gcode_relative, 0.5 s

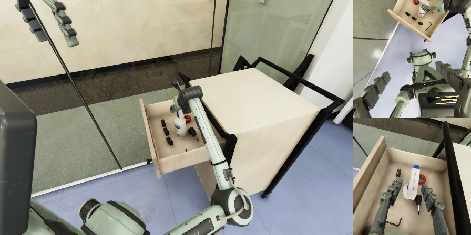R 690 -69 927, 48 47 -74, 70 -72 0, 54. L 395 99 1297, 0 0 -100, 0 -100 0, 116. Camera 168 -368 1404, 64 39 -66, 47 -88 -6

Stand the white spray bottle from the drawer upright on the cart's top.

T1 G91 G1 X10.0 Y8.9 Z-15.0
T2 G91 G1 X0.0 Y0.1 Z0.0
